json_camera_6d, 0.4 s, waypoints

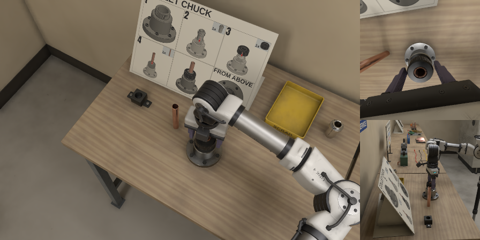R 72 52 1042, 1 46 89, 92 33 -19, 70. Base. Camera 1040, -1 -46 -89
{"arm": {"position": [0.072, 0.052, 1.042], "rotation": [0.382, -0.822, 0.422, 0.924, 0.333, -0.188], "gripper": 0.070}, "base": [0.000, 0.000, 0.000]}

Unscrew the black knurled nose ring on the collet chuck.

{"arm": {"position": [0.072, 0.053, 1.042], "rotation": [0.958, -0.259, 0.122, 0.286, 0.849, -0.445], "gripper": 0.070}, "base": [0.000, 0.000, 0.000]}
